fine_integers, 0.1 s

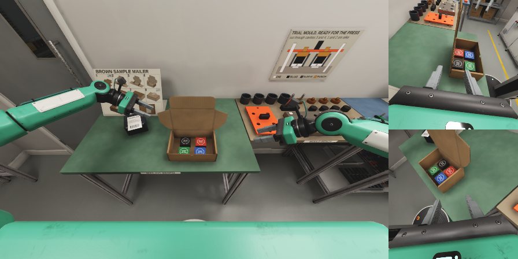R 471 -267 203, 31 67 -68, 85 -52 -12, 57. L 616 218 207, -1 -86 -51, -100 2 -1, 49. Base. Head 0 48. Camera 132 -1 616, 67 0 -74, 0 -100 0
47092,-26702,20327,-22121,-11667,-8771,5731,61634,21777,20705,15723,-16068,9027,4905,0,0,0,4,8369

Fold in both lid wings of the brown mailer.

49816,-26978,20441,-20330,-13081,-8922,5731,61652,21739,20686,15717,-16057,9024,4905,-1,3,6,11,8367
